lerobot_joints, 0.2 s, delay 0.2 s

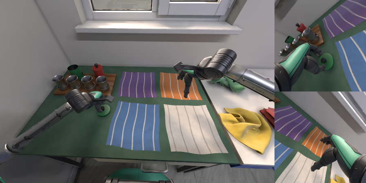R joints 57 60 -53 123 -136 79 -125, 495 -199 943, 0 0 -100, 100 0 0, 96, tips 15 -12 123, 21 106 124, 4 106 125, -13 107 122, -28 104 102. L joints 13 49 -29 127 17 -79 55, 438 210 827, 0 0 -100, -99 -14 0, 37, tips 15 -22 124, 23 -74 126, 6 -74 125, -10 -40 66, -21 -39 59. Torso joints 259. Base. Camera 130 3 1309, 66 3 -75, 4 -100 0
{"right_j1.pos": 56.6, "right_j2.pos": 60.2, "right_j3.pos": -53.5, "right_j4.pos": 122.6, "right_j5.pos": -135.5, "right_j6.pos": 78.6, "right_j7.pos": -125.0, "right_grip.pos": 100, "right_thumb_x.pos": 14.9, "right_thumb_y.pos": -11.9, "right_thumb_z.pos": 123.1, "right_index_x.pos": 21.1, "right_index_y.pos": 105.6, "right_index_z.pos": 124.2, "right_middle_x.pos": 3.9, "right_middle_y.pos": 106.2, "right_middle_z.pos": 125.3, "right_ring_x.pos": -12.6, "right_ring_y.pos": 106.7, "right_ring_z.pos": 121.6, "right_little_x.pos": -28.2, "right_little_y.pos": 104.4, "right_little_z.pos": 102.2, "left_j1.pos": 13.3, "left_j2.pos": 48.9, "left_j3.pos": -29.0, "left_j4.pos": 127.2, "left_j5.pos": 16.9, "left_j6.pos": -78.8, "left_j7.pos": 54.5, "left_grip.pos": 39, "left_thumb_x.pos": 15.1, "left_thumb_y.pos": -21.8, "left_thumb_z.pos": 123.8, "left_index_x.pos": 23.3, "left_index_y.pos": -74.3, "left_index_z.pos": 125.5, "left_middle_x.pos": 6.3, "left_middle_y.pos": -73.6, "left_middle_z.pos": 124.9, "left_ring_x.pos": -9.8, "left_ring_y.pos": -40.2, "left_ring_z.pos": 65.9, "left_little_x.pos": -21.3, "left_little_y.pos": -39.5, "left_little_z.pos": 59.3, "t1.pos": 258.8, "forward.pos": 0.0, "left.pos": 0.0, "turn_left.pos": 0.0}

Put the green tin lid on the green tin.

{"right_j1.pos": 56.6, "right_j2.pos": 60.2, "right_j3.pos": -53.5, "right_j4.pos": 122.6, "right_j5.pos": -135.6, "right_j6.pos": 78.7, "right_j7.pos": -125.0, "right_grip.pos": 100, "right_thumb_x.pos": 14.9, "right_thumb_y.pos": -11.9, "right_thumb_z.pos": 123.1, "right_index_x.pos": 21.1, "right_index_y.pos": 105.6, "right_index_z.pos": 124.3, "right_middle_x.pos": 3.9, "right_middle_y.pos": 106.2, "right_middle_z.pos": 125.3, "right_ring_x.pos": -12.6, "right_ring_y.pos": 106.7, "right_ring_z.pos": 121.6, "right_little_x.pos": -28.2, "right_little_y.pos": 104.3, "right_little_z.pos": 102.2, "left_j1.pos": 12.2, "left_j2.pos": 48.6, "left_j3.pos": -29.7, "left_j4.pos": 126.0, "left_j5.pos": 15.4, "left_j6.pos": -76.9, "left_j7.pos": 54.9, "left_grip.pos": 39, "left_thumb_x.pos": 15.1, "left_thumb_y.pos": -20.4, "left_thumb_z.pos": 124.2, "left_index_x.pos": 23.3, "left_index_y.pos": -72.7, "left_index_z.pos": 125.5, "left_middle_x.pos": 6.2, "left_middle_y.pos": -73.4, "left_middle_z.pos": 125.8, "left_ring_x.pos": -9.8, "left_ring_y.pos": -40.2, "left_ring_z.pos": 65.9, "left_little_x.pos": -21.3, "left_little_y.pos": -39.4, "left_little_z.pos": 60.2, "t1.pos": 258.8, "forward.pos": -0.1, "left.pos": 0.0, "turn_left.pos": 0.0}
